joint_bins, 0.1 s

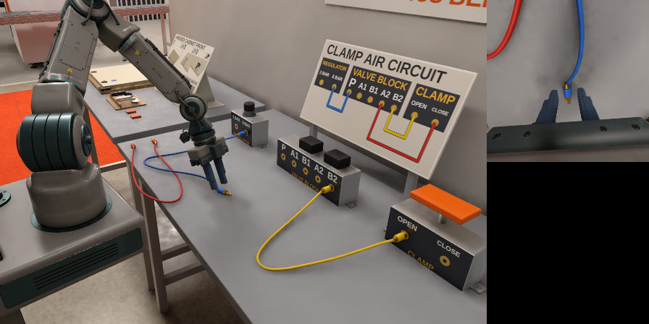R joints -59 54 -57 129 57 27 39, 453 5 33, 8 -34 -94, 97 24 0, 31. Torso joints 577. Base. Camera -97 -787 599, 56 69 -46, 78 -63 -1

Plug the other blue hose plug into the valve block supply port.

131 129 131 128 130 126 126 71 128 128 128 128
